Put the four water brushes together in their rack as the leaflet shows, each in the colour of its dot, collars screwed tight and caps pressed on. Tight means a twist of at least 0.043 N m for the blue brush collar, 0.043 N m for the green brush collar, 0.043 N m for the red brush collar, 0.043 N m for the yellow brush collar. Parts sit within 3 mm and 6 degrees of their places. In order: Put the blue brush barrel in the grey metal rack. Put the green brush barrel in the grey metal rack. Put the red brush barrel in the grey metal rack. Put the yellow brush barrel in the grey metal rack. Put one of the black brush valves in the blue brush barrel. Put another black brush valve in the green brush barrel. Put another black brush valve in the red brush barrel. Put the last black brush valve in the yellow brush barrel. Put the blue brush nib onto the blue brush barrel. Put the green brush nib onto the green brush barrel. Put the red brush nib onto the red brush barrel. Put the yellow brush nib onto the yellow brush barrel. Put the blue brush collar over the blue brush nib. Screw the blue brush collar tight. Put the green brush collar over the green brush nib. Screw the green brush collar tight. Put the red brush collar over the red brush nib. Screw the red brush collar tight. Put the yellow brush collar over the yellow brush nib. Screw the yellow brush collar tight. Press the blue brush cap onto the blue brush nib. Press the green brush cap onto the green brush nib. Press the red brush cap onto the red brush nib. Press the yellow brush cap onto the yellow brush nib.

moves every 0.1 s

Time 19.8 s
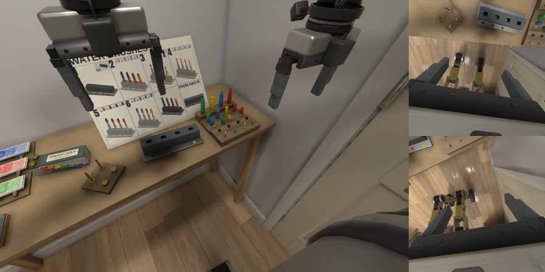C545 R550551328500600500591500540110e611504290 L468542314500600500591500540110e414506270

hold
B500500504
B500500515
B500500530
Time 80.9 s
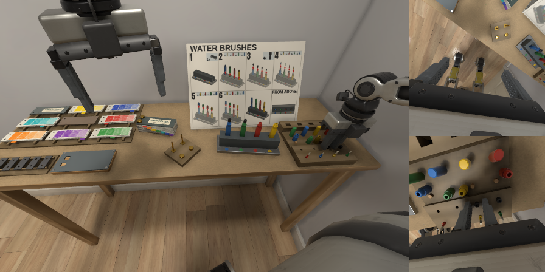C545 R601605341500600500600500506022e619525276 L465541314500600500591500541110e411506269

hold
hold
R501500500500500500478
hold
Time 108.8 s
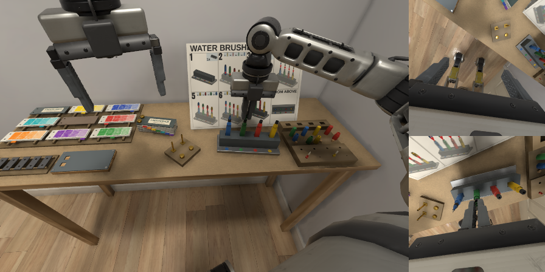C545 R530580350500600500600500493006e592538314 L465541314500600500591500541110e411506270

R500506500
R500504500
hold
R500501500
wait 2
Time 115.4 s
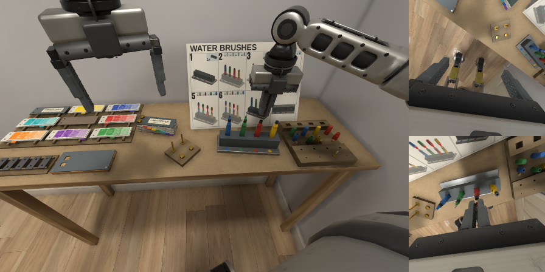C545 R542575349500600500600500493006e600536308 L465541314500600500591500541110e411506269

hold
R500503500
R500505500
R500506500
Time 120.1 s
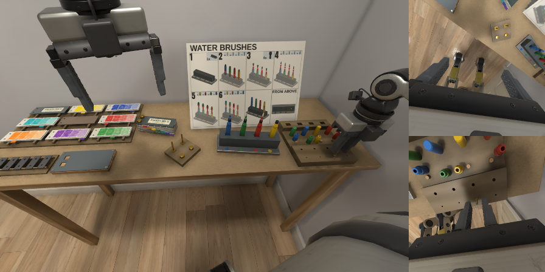C545 R601600333500600500600500506022e621520268 L465541314500600500591500541110e411506269

R500518500e500505504
R500513500e499502505
R500507499e500501501
R500502500
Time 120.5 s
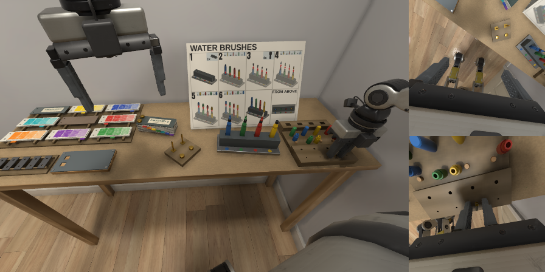C545 R601605333500600500600500506022e621522269 L465541314500600500591500541110e411506269

hold
hold
R500500500500500500478
hold
hold
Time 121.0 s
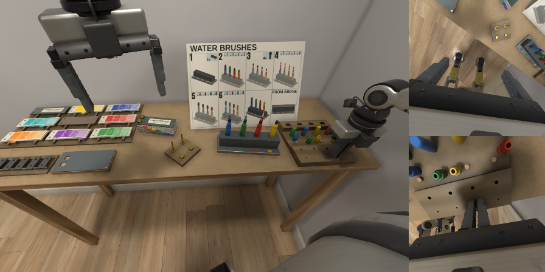C545 R601605333500600500600500506006e621523269 L465541314500600500591500541110e411506270

hold
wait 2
R500495500
R498489500
R491483503
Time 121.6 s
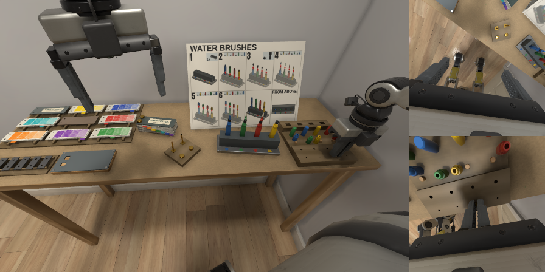C545 R601603333500600500600500506006e621522268 L465541314500600500591500541110e411506269

R482479506500501500500
R469475510500503500500
R460472513500504500500
R456472515499504500500
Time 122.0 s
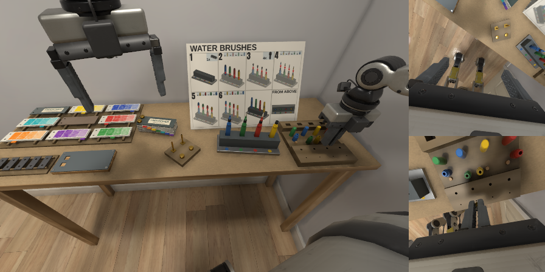C545 R589592337500600501600500502006e620524273 L465541314500600500591500541110e411506270

R454472515499503500500
R453473515500503500500
R453475515500504500500
R455478515500504501500
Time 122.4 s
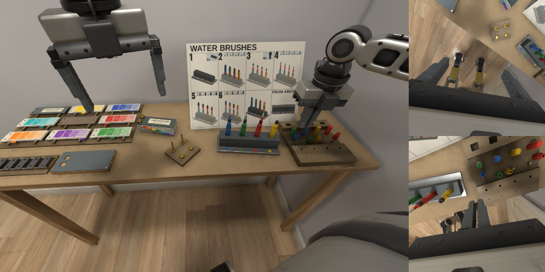C545 R569581343501600500600499497006e615529288 L465541313500600500591500541110e411506270

R458482515500503501500
R468489511
R480496507500501500500
R491499503
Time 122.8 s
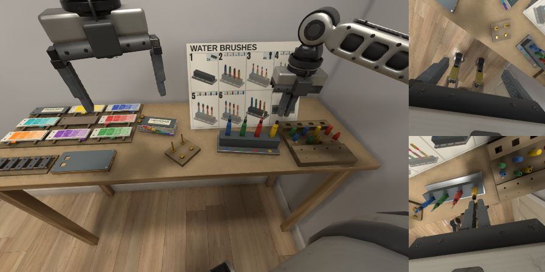C545 R555575348500600500600500494006e607533300 L465541313500600500591500541110e411506269

R497500501
hold
R500500500
hold
R500502500
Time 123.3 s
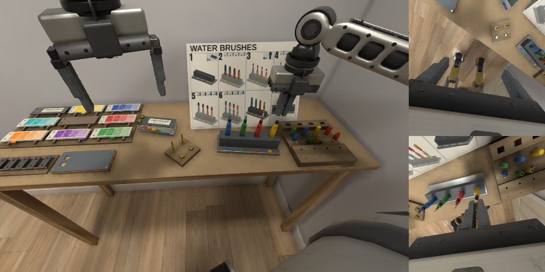C545 R554575348500600500600500494006e607533300 L465541314500600500591500541110e411506269

R500505500
R500506500
R500506500
R500506500
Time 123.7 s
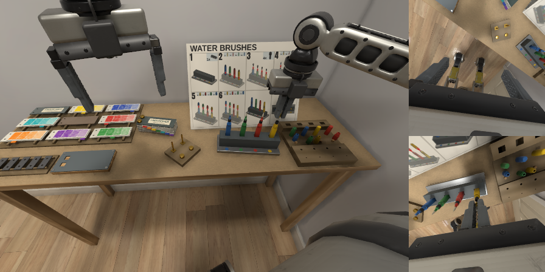C545 R554578348500600500600500494006e607534300 L465541314500600500591500541110e411506269

R500506500
R501506499
R501506500
R500506500
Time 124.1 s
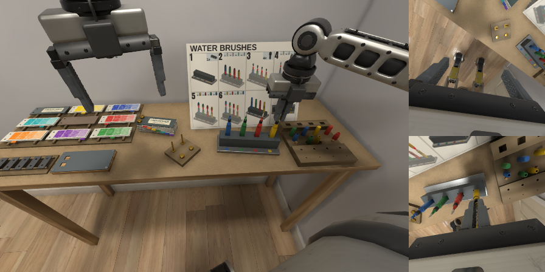C545 R554581348500600500600500494006e607534300 L465541314500600500591500541110e411506270

R500506500
R500504500
R500502500
hold
hold
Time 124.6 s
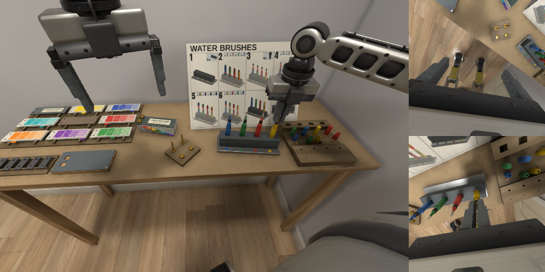C545 R554582348500600500600500494006e607534300 L465541314500600500591500541110e411506270

R500501500500500500516
hold
hold
hold
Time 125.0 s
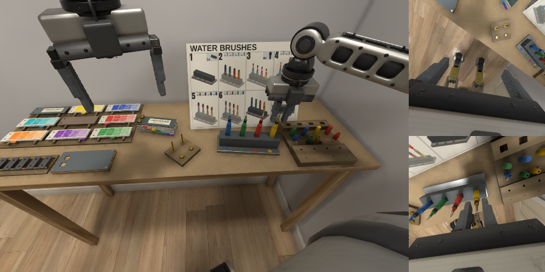C545 R554582348500600500600500494022e607534300 L465541314500600500591500541110e411506269

R500497500
R500491500
R500483500
R502476500500499500500
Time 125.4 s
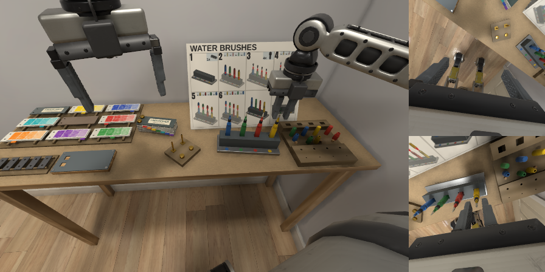C545 R555577348500600500600500494022e607534300 L465541314500600500591500541110e411506269

R507474502500498500500
R514479503500497500500
R522493504500497500503
R529512505500497500500
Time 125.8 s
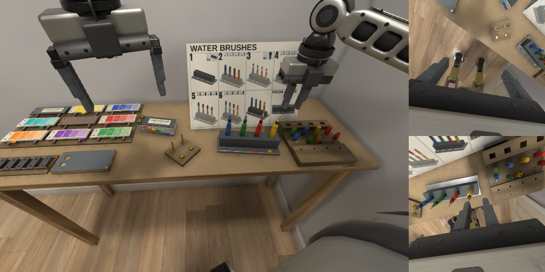C545 R562571349499600500600501498025e609532298 L465541314500600500591500541110e411506270

R532529506500497500500
R531538506500496499500
R528541505500496499500
R523541504500496500500
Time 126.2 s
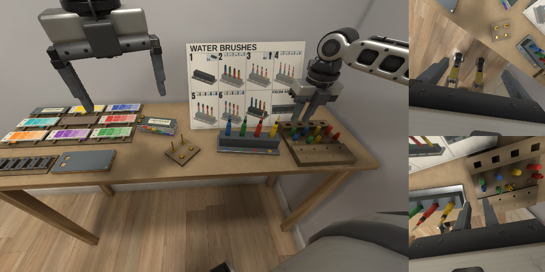C545 R574587352500600499600500504025e613531292 L465541314500600500591500541110e411506269

R517534503501497500500
R510523502501498500500
R505513500
R502505500
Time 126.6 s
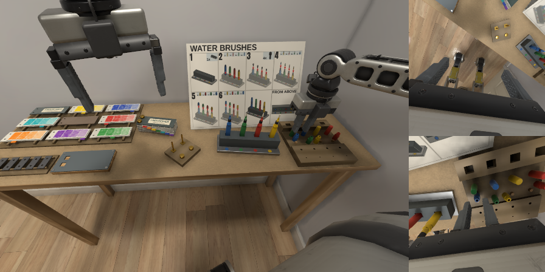C545 R578596352500600500600500506025e614532290 L465541314500600500591500541110e411506269

hold
hold
R499505500
R499511500
R500517499
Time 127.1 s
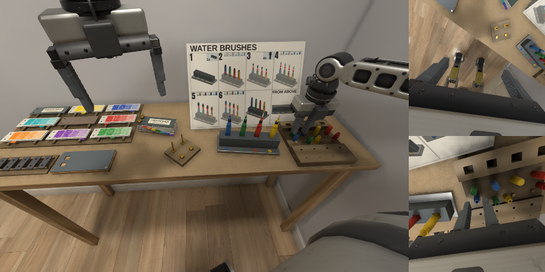C545 R578599352500600500600500506025e614532290 L465541314500600500591500541110e411506270

R500519500
R500516500
R500510500
R500504500
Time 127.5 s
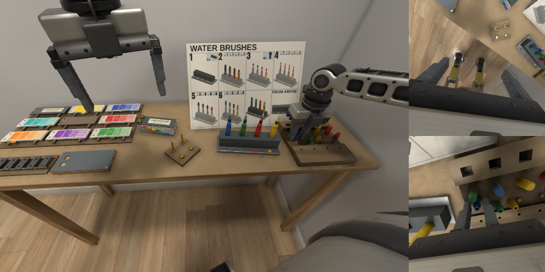C545 R578605352500600500600500506025e613533291 L465541314500600500591500541110e411506269

hold
hold
R500500500500500500475
hold
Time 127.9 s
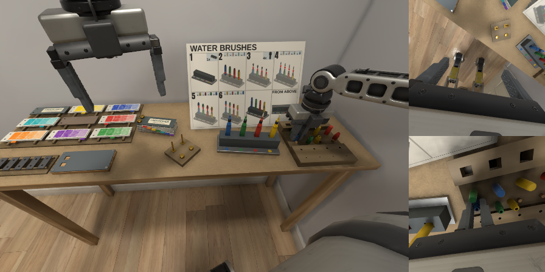C545 R578605352500600500600500506013e613533291 L465541314500600500591500541110e411506269

hold
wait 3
R500495500
R500489500500499500500
R499481500500494500500
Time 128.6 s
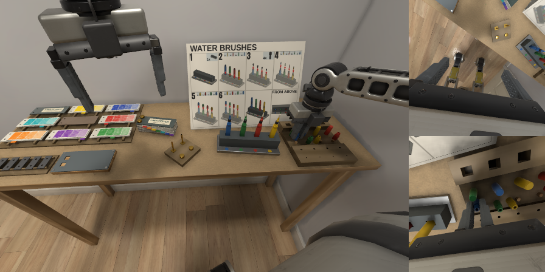C545 R578603352500600500600500507013e613533291 L465541314500600500591500541110e411506269

R498475500500489500500
R496469500500484500500
R493466500499482500500
R489465500499482500500
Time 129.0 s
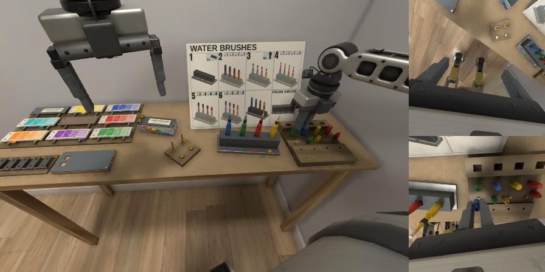C545 R577590352500600500596500528013e614531290 L465541314500600500591500541110e411506270

R485466499500482500500
R480469499500481500500
R476472499500481500500
R473476500500481500500e489501518
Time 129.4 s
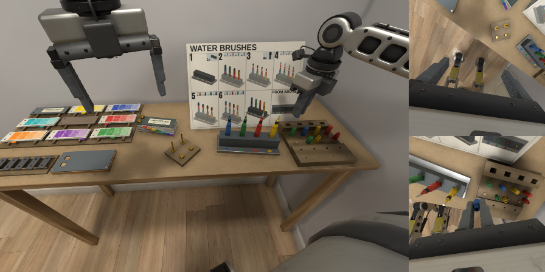C545 R568577352500600500585500553013e611532295 L465541314500600500591500541110e411506270

R470479500500482500500e487500519
R467483499500482500500e486499521
R466487499500481500500e483501521
R465489499500481500500
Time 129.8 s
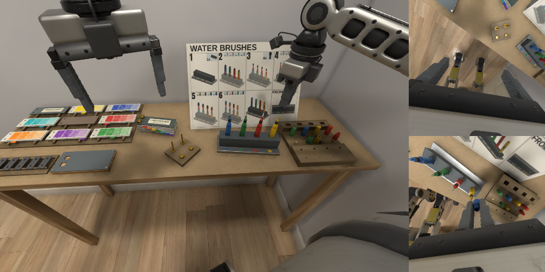C545 R555569352500600500567500575013e605532303 L465542314500600500591500541110e411506270

R464492499500482500500
R463496499500482500500
R462499499500481500500
R462501499500481500500
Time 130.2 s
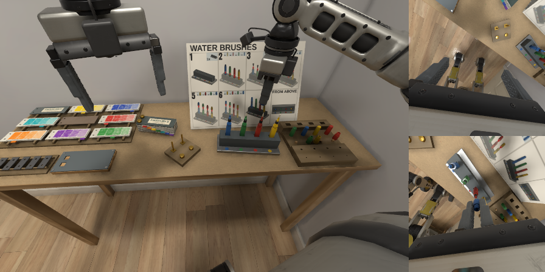C545 R539567351500600500543500590013e595533312 L465541314500600500591500541110e411506269

R463503499500482500500
R464506499500482500500
R466508499500483501500
R473508499500486501500
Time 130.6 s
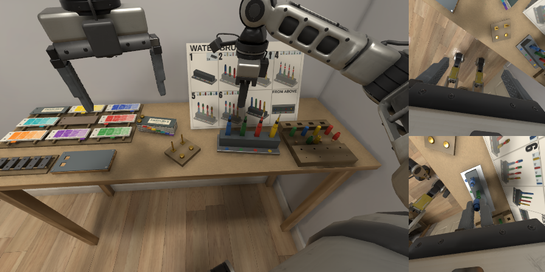C545 R523569351500600500518500598013e585535319 L465541314500600500591500541110e411506269

R482507499500490500500
R492504500500495500500
hold
R500500500
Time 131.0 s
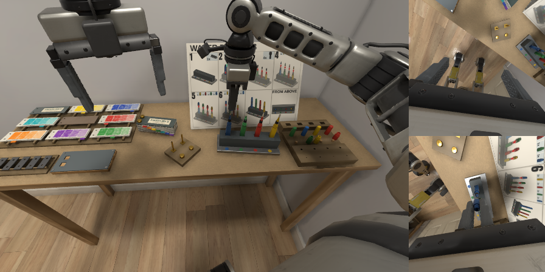C545 R519571351500600500509500600013e581536321 L465541314500600500591500541110e411506269

hold
hold
R500502500
R500505500
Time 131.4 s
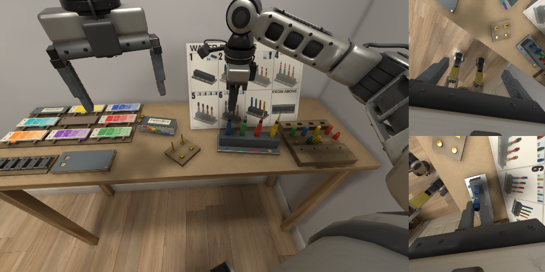C545 R518571351500600500509500600013e581536321 L465541314500600500591500541110e411506270

R500506500
R500506500
R500506500
R500506500
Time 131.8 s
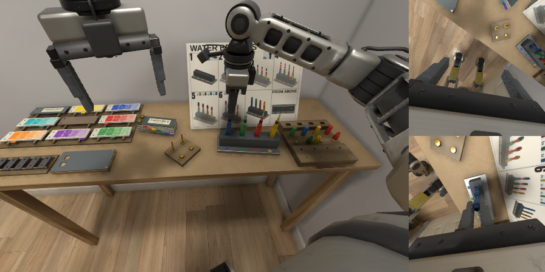C545 R518574351500600500509500600013e581537321 L465541314500600500591500541110e411506269

R500506500
R500506500
R500506500
R500505500
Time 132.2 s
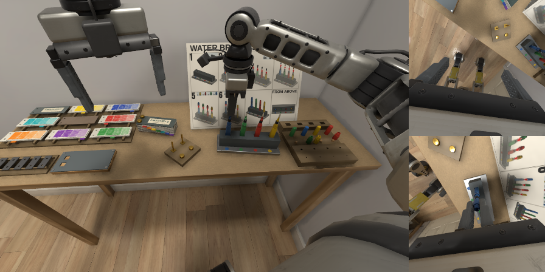C545 R518576351500600500509500600013e582538320 L465541314500600500591500541110e411506269

R500505500
R500506500
R500506500
R500506500
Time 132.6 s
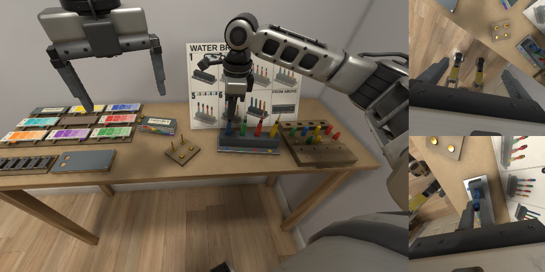C545 R518579351500600500509500600013e582539320 L465541314500600500591500541110e411506269

R500506500
R500506500
R500505500
R500505500
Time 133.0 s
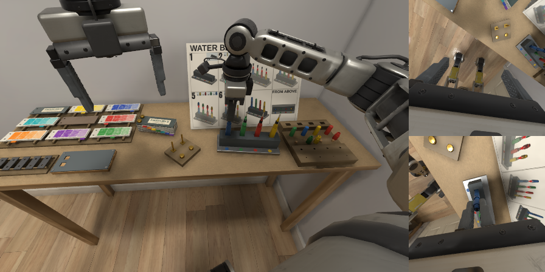C545 R518581351500600500509500600013e582540320 L465541314500600500591500541110e411506269

R500506500
R500506500
R500505500
R500500500
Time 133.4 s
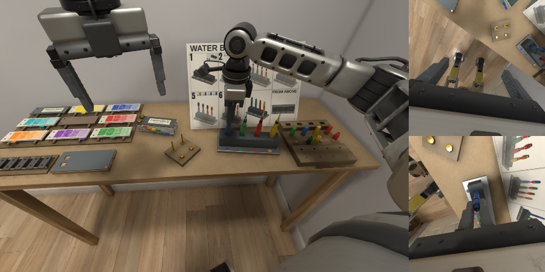C545 R518582351500600500509500600013e582541320 L465541314500600500591500541110e411506270

hold
hold
hold
hold
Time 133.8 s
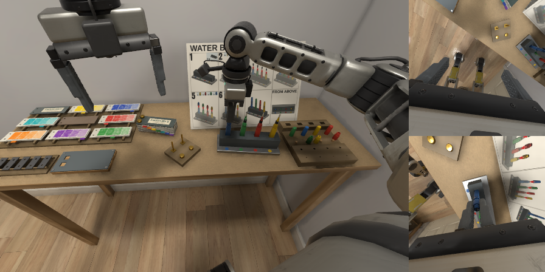C545 R518582351500600500509500600013e582541320 L465541314500600500591500541110e411506270

hold
R501500500
R501499500
R500498500
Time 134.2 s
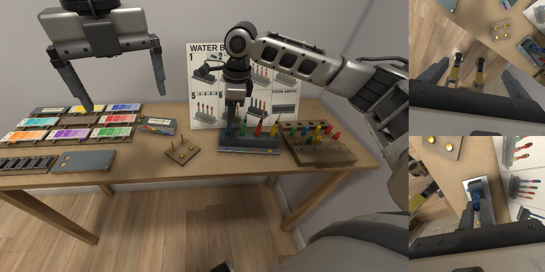C545 R519582351500600500509500600013e582540320 L465541314500600500591500541110e411506269

R500497501
R500499501
R500503500
R500505500
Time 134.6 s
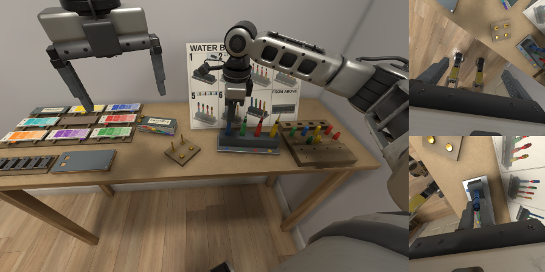C545 R518582351500600500509500600013e582540320 L465541314500600500591500541110e411506269

R500506500
hold
R500500500
hold
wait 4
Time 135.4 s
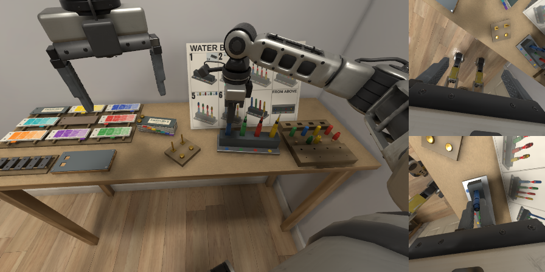C545 R518583351500600500509500600013e582541320 L465541314500600500591500541110e411506269

R501500500500522500500
R501500500500545500500
R501500500500553500500
R500501500500554499500
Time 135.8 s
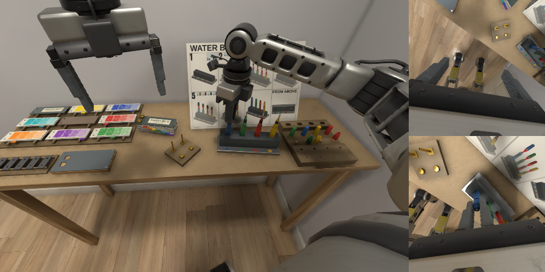C545 R519583351499600500565500576013e583542320 L465541314500600500591500541110e411506269

R500501500500554499500
R500501500500554500500e500500500
R501501500500554500500
R501501500500554500500
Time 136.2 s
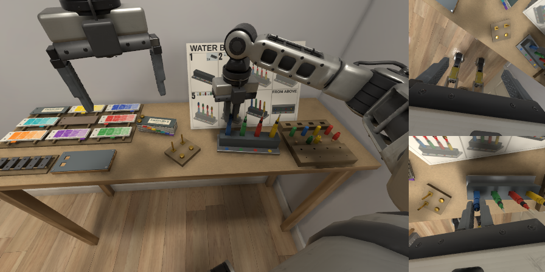C545 R519583351500600500600500506013e582542320 L465541314500600500591500541110e411506270

R500501500500554500500
R500501500500554500500
R500501500500555500500
R500501500500555500500e500500500
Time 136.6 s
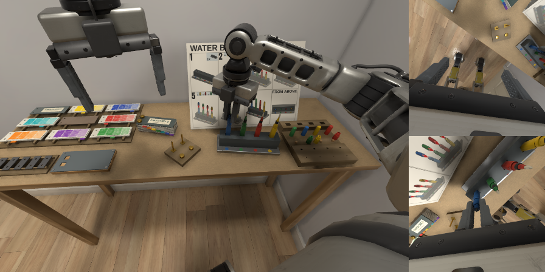C545 R519583351500600500573500432013e582544319 L465541314500600500591500541110e411506270

R500501500500554500500
R501501500500554500500
R500501500500554500500
R500501500500551500515
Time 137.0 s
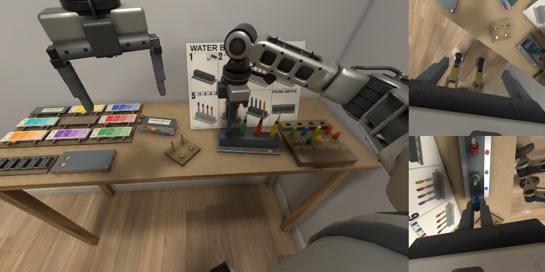C545 R518583351500600500503500400013e582545319 L465541314500600500591500541110e411506270

R500501500500532500509
hold
R500500500500502500500
R500500500500496500500
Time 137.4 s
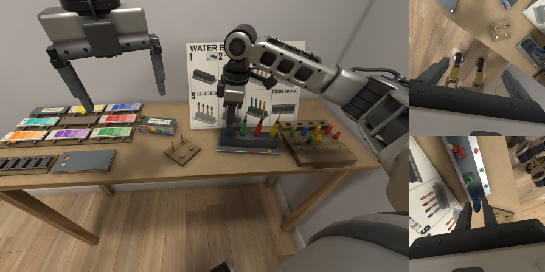C545 R519583351500600500484500401022e581546319 L465541314500600500591500541110e411506269

R500500500500477500500
R500500500500456500500e501493501
R500499500500446500500
R500499501500444500500
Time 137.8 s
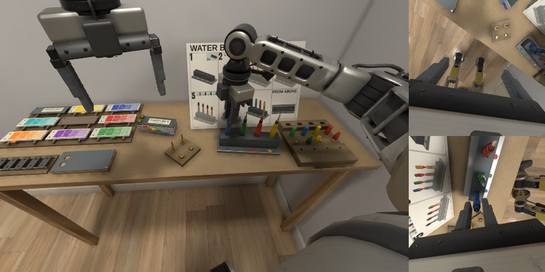C545 R519583351500600500546500411022e582544319 L465541314500600500591500541110e411506269

R500500500500443500500
R500500500500444500500
R500500500500444500500
R500500500500444500500
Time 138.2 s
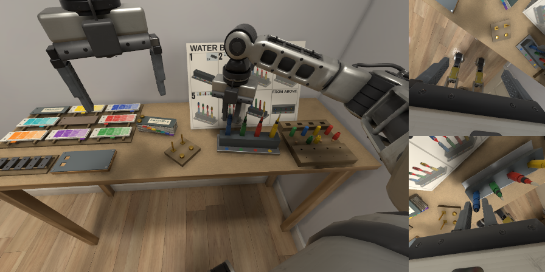C545 R519583351500600500597500474022e582543319 L465541314500600500591500541110e411506269

R500500500500444500500
R500500500500444500500e502495500
R500500500500444500500
R500500500500444500500
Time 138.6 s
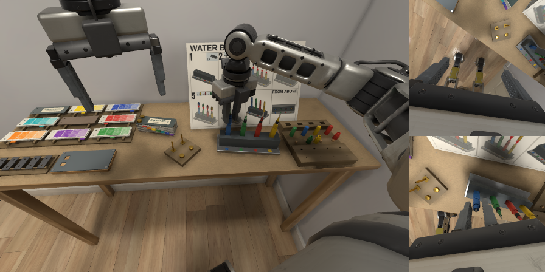C545 R519583351500600500584500554022e582542320 L465541314500600500591500541110e411506269

R500500500500443500500
R500500500500443500500
R500500500501444500500
R500500500501444500500
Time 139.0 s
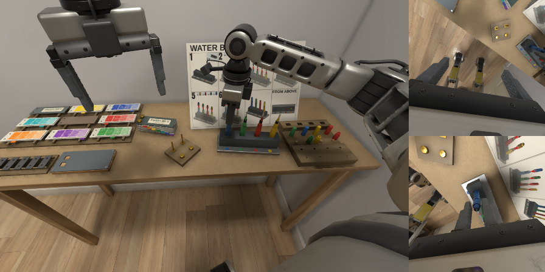C545 R519583351500600500516500599022e582542320 L465541314500600500591500541110e411506269

R500500500500444500500e499496501
R500500500500444500500
R500500500500444500500
R500500500500444500500
